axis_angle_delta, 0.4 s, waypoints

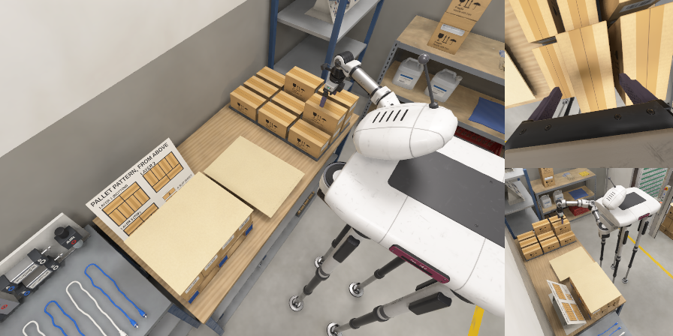R 525 -484 1122, 8 0 -100, -4 -100 0, 107. Base. Camera 173 598 2081, 34 -45 -83, -79 -61 0

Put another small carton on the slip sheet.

position: -0.1 -1.0 -0.1; rotation: -0.97 0.22 -0.04 0.5
base: 0.0 0.0 0.0
